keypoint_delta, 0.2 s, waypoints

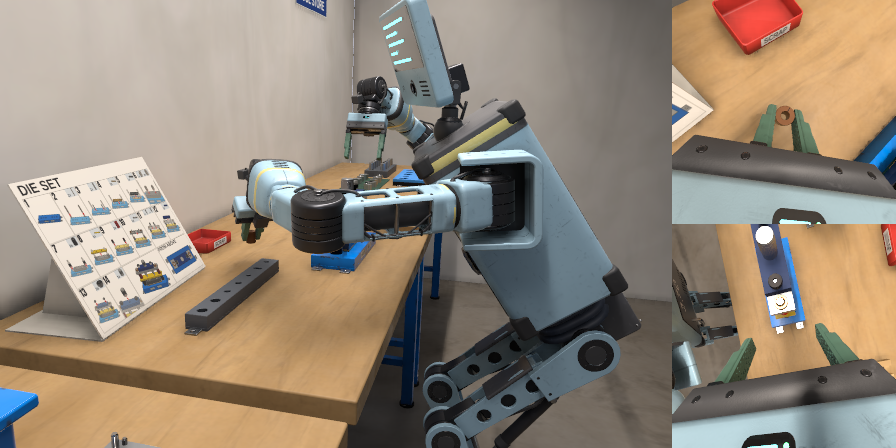R 80 173 1599, -13 88 -46, -96 0 27, 84. L -206 347 1343, -26 80 54, 90 0 43, 23. Base. Camera 420, 0 23 97, 100 -2 0

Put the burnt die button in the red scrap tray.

R500500500 L500500500492500496508500504 B507500479
